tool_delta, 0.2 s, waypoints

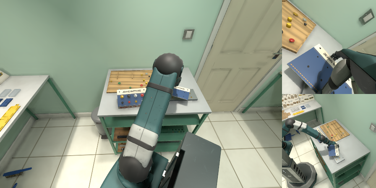R 247 683 708, 8 100 0, 34 -2 94, 96, tips 15 -22 118, 21 114 119, 4 113 122. Base. Head -60 46. Camera 748, 0 72 70, 100 0 0

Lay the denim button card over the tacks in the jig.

R499500501500500500500t500512504i501491504m500495501 B379488620 E501500
